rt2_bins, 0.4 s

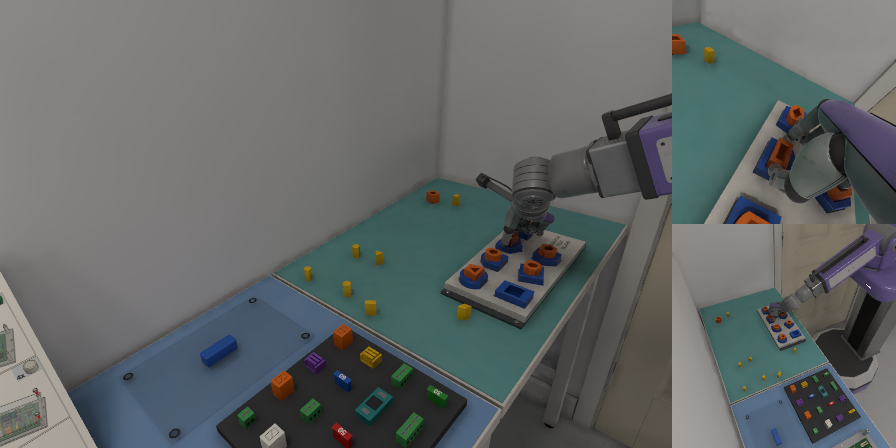R 578 -106 788, 28 -1 -96, -1 -100 1, 7, tips 16 36 121, 16 83 123, 7 33 70, -8 28 65, -17 31 57. Base. Camera 280 704 1272, 63 -62 -47, -72 -69 -6

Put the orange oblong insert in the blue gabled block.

0 129 127 140 128 128 130 216 128 123 128 128 132 128 128 128 128 128 129 129 128 128 128 128 128 128
